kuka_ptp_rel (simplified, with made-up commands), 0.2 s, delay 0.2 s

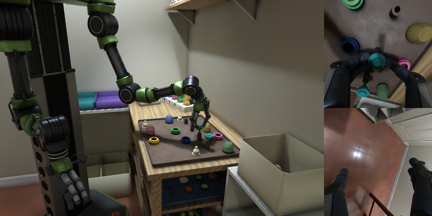R joints 14 -12 117 0 -103 0, 471 -320 855, 66 -17 -73, 71 -18 68, 126, tips 0 -75 146, 12 74 147, -12 74 147. L joints 11 16 92 -31 -82 -131, 586 376 885, 0 0 -100, 46 89 0, 31, tips 0 24 145, 12 -24 146, -12 -24 147. Torso joints 644. Base. Camera 994 -642 1350, -51 80 -32, 84 54 0

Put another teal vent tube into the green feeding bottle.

L: PTP_REL {A1 -0.06, A2 1.16, A3 3.27, A4 0.17, A5 -3.86, A6 -2.20}
L: GRIP(15.9)
L: SET_middle({middle_x 0.0, middle_y 0.0, middle_z -0.9})
